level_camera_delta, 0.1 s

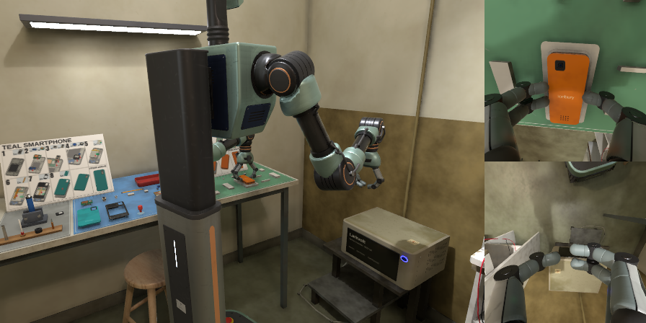R 461 416 1045, 0 100 0, -61 0 79, 13, tips 0 -15 130, 12 14 130, -12 15 131. L 0 494 1393, -3 100 -7, 87 6 50, 44, tips 0 32 130, 12 -30 131, -12 -29 131. Base. Camera 511, -1 27 96, 100 3 0

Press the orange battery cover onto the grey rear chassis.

R500500500500500500501t500500500i500500500m500500500 L500501500499500500486t500497499i500502500m500502500 B500500500
